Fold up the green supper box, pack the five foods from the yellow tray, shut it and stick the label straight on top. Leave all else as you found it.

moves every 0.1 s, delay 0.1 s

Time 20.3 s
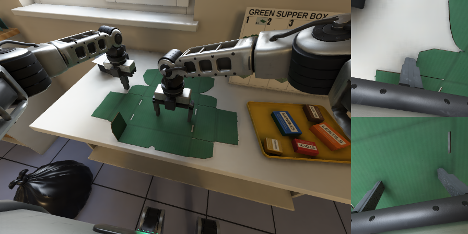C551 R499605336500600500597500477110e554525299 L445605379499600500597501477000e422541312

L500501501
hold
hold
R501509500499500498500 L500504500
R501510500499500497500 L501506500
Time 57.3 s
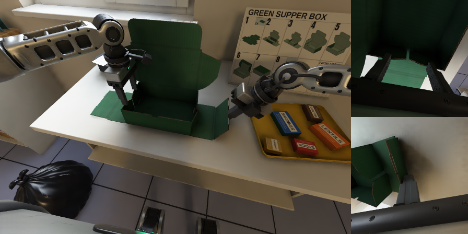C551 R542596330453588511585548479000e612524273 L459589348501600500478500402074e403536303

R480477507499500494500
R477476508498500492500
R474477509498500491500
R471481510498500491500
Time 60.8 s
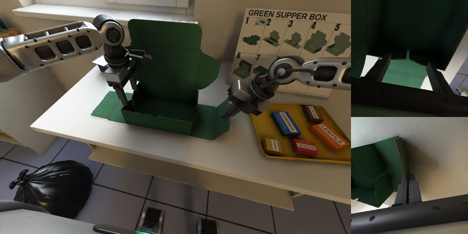C551 R542596330457590510588544480002e611523274 L459589348501600500478500402074e403536303

R496491502498501494500
R494486502498500491500
R491483502498500490500
R486480503497500489500
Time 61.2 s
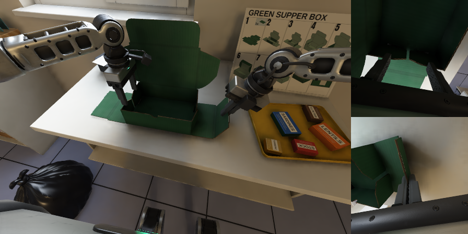C551 R541592330467594507592533479002e606516278 L458589348500600500478500402074e403536303

R481478505497500488500
R474478506497500487500
R467479508497500487500
R461481511497500487500e445482522
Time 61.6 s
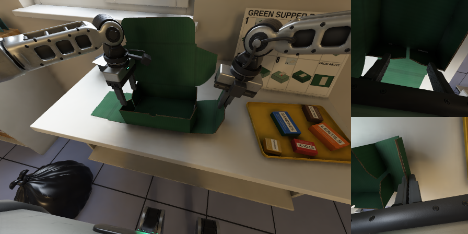C551 R535583331491600502597509477002e590507287 L458589348499600499478499402076e403536303

R462485511496500485500
R466490511496500484500
R469496510497500486500
R476500507498500490500
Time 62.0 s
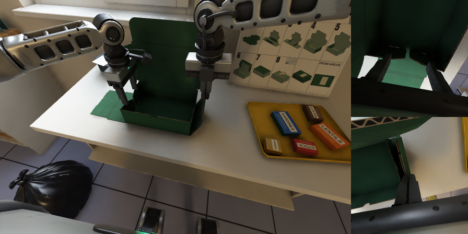C551 R521576335514599496596486477002e564504294 L459589348501600501478501402073e403536303

R487503504499500494500
R508506499501500500500
R526509494502499505500
R535516492502499507500
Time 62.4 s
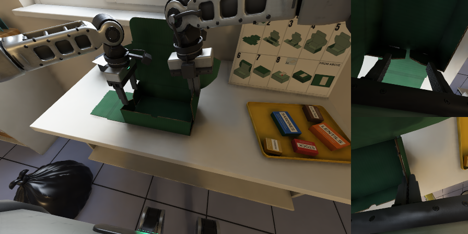C551 R520576335520598495595479477002e566504294 L459589348501600501478501402073e403536303

R531520492501500506500
R518515495e522501494
R506507498
hold
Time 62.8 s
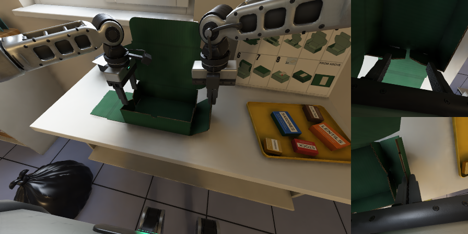C551 R530582332513599497596486477002e576504292 L459589348501600501478501402073e402536303

hold
R500502500499500500540
R500502500499500500540
R500501501500500500530
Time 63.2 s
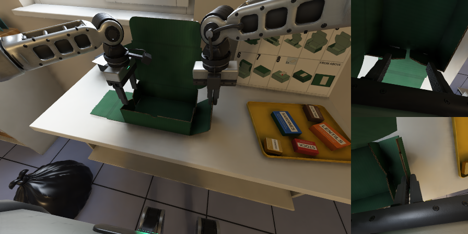C551 R530582332514599497596486477035e576504292 L459589348501600501478501402073e403536303

hold
hold
hold
R499494502
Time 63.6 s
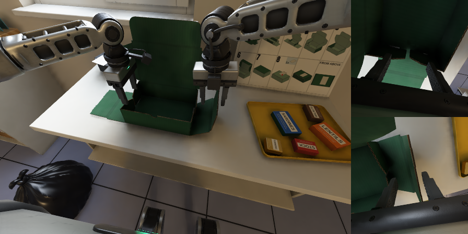C551 R530582332514599497596486477049e576504292 L459589348501600501478501402073e403536303

R497482503
R498473502500500503500
R504472501502500509500
R515481498504500518500
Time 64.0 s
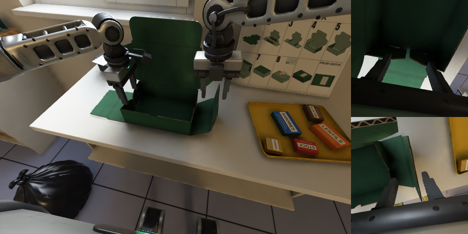C551 R531572332508600498597492477049e581500289 L459589348501600501478501402073e403536303

R526496496506500527500
R532507495507500532500e576527458
R532512495507500534500e569537452
R524520497507500532500e553544456
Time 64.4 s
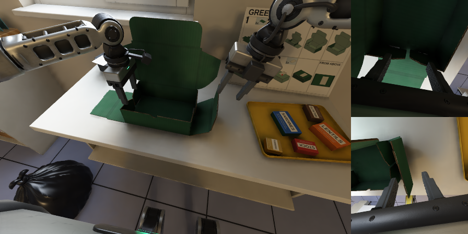C551 R543572329465593508591536479049e610510273 L459589348501600501478501402073e403536303

R514532500507500528500e535547467
R505538502505500523500e519542480
R501535502504500518500
R499525502503500512500
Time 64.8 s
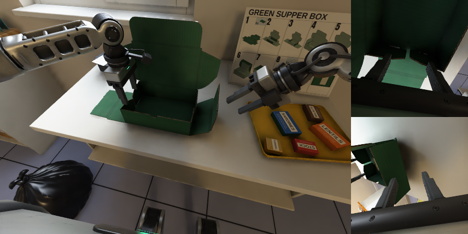C551 R546585329434574515572567483049e620527262 L459588348501600501478501402073e403536303

R499512502
hold
hold
hold
hold
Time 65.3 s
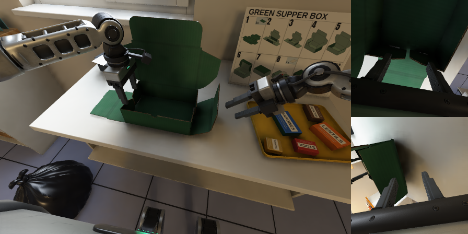C551 R546588329431571516569571484049e621530261 L459588348501600501478501402073e403536303

hold
R499501501
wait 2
R499501502
hold
R497501502
R488501504499501498500
R476501506498501496500
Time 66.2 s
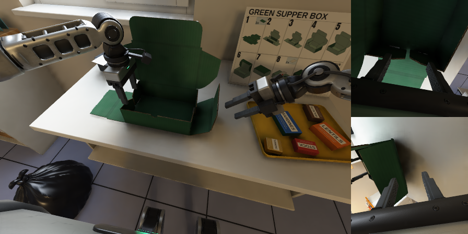C551 R545588329431571516569570484049e620529263 L459588348501600501478501402073e403536303

R469499508498500493500
R468497509497500490500
R468496509497500488500e472476532
R471496508497500488500e470474529
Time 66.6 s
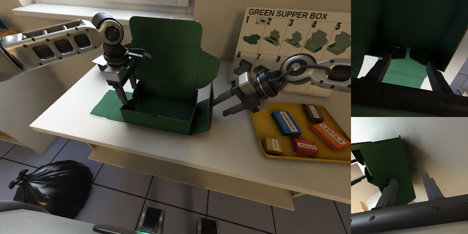C551 R533587332440579514577561481049e610523275 L459588348501600501478501402073e403536303

R474497507497500490500
R477500506
R483505505502500510500
R489509503506500524500
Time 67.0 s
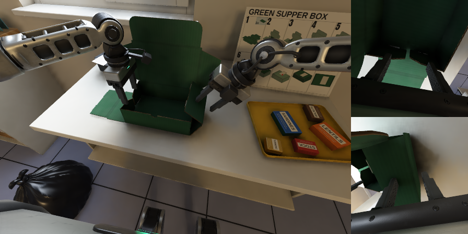C551 R522586334448585512582553480049e603520281 L459588348501600501478501402073e403536303

R491507503505500519500
R486501505
R481499507500500499500
R483502506498500493500
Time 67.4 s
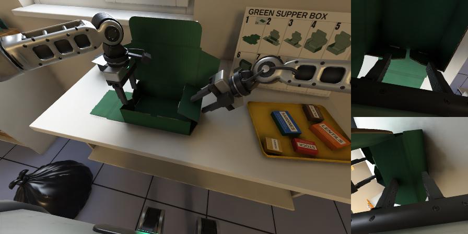C551 R517587335432571517569570483049e605527281 L459589348501600501478501402073e403536303

R487508504494500481500e464470525
R491513503492500470500e449460529
R495517503491500465500e439464527
R497520503491500465500
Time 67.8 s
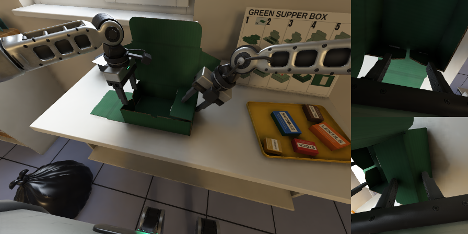C551 R512590336457590510587544479050e586514291 L459589349501600501478501402073e403536303

R497519502492500468500
R499517503496500473500
R506514512512501480500
R514510521529501486500
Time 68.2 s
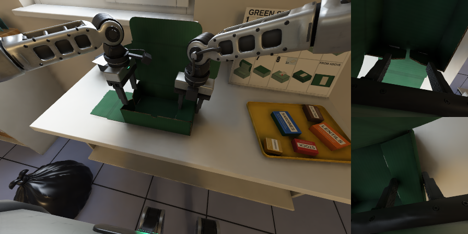C551 R512596337499600504597502476050e564510296 L459589349501600501478501402073e403536303

R516504516535500490500
R512501504533500492500
R507500499524500495500
R503501500511500498500
